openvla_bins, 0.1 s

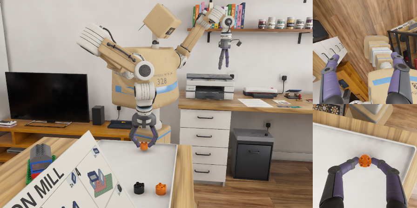R -50 161 1020, -3 88 47, 100 0 5, 26, tips 0 -21 146, 0 21 146. L 380 -215 1438, -1 97 24, -50 20 -84, 126, tips 0 75 146, 0 -74 147. Base. Camera 437, 1 -97 -24

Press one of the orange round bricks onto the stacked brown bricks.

128 120 126 128 128 128 21 128 129 128 128 127 127 128 128 128 128 128 128 255 128 128 128 128 128 128 128 128 128
